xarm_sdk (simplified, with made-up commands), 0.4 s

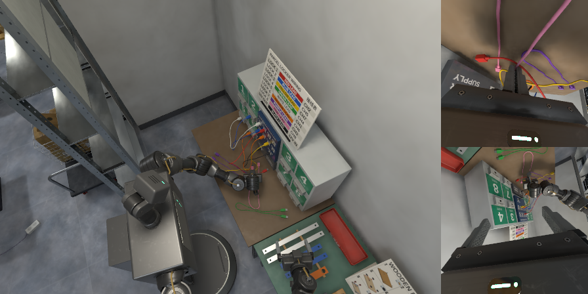R 541 -171 399, 18 80 -57, -98 22 0, 110. L 535 337 41, 19 58 -79, -95 31 0, 3. Base. Camera 308 -339 1643, 5 50 -86, 96 -26 -10
right.set_servo_cartesian([540.6, -171.3, 399.4, 179.8, 55.1, -102.9])
right.set_gripper_position(850)
left.set_servo_cartesian([535.5, 336.9, 40.6, -180.0, 37.9, -108.0])
left.set_gripper_position(20)
base.move(0.0, 0.0, 0.0)

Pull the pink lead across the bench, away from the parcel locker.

right.set_servo_cartesian([540.4, -171.2, 399.5, 179.9, 55.1, -102.8])
left.set_servo_cartesian([527.8, 300.7, 48.4, -180.1, 37.9, -108.0])
left.set_gripper_position(0)
